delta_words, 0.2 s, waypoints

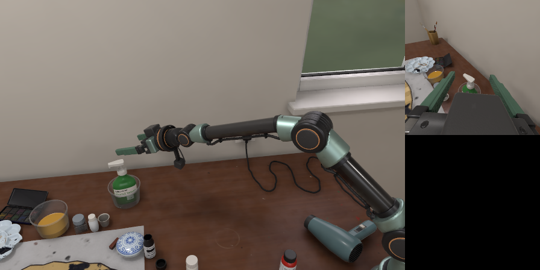R -216 514 771, -76 43 48, 53 0 85, 80. Camera 769, -1 53 85, 100 1 0

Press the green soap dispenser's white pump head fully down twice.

done
